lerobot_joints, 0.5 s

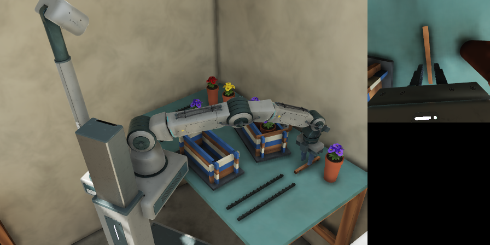R joints 61 76 19 42 -20 65 -18, 472 -572 823, 0 1 -100, -49 -87 -1, 26. Torso joints 561. Base. Camera -757 -704 1913, 69 43 -59, 47 -88 -9
{"j1.pos": 60.7, "j2.pos": 76.2, "j3.pos": 18.9, "j4.pos": 41.7, "j5.pos": -20.1, "j6.pos": 64.6, "j7.pos": -17.9, "grip.pos": 24, "t1.pos": 560.7, "forward.pos": 0.0, "left.pos": 0.0, "turn_left.pos": 0.0}

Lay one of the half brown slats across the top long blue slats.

{"j1.pos": 60.3, "j2.pos": 79.3, "j3.pos": 18.4, "j4.pos": 40.0, "j5.pos": -20.1, "j6.pos": 63.0, "j7.pos": -18.2, "grip.pos": 24, "t1.pos": 560.7, "forward.pos": 0.0, "left.pos": 0.0, "turn_left.pos": 0.0}
